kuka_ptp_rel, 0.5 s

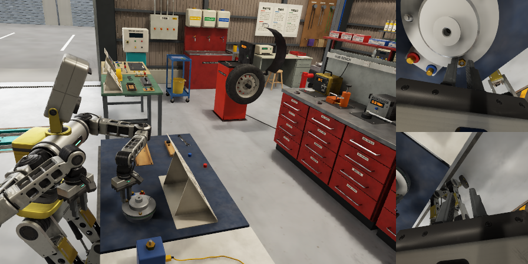R joints 108 87 -75 132 -66 114 -110, 263 -333 231, 0 0 -100, -35 -94 0, 29. L joints 84 7 -89 103 84 -92 55, 335 -51 70, 0 0 -100, -66 -75 0, 18. Torso joints 398. Base. Camera 657 -1073 886, -2 91 -41, 100 5 6

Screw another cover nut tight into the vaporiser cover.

R: PTP_REL {A1 -0.06, A2 0.05, A3 -0.05, A4 0.06, A5 -0.08, A6 -0.09, A7 -0.03}
L: PTP_REL {A1 -1.00, A2 -0.18, A3 1.00, A4 -0.24, A5 -0.78, A6 -1.07, A7 42.02}
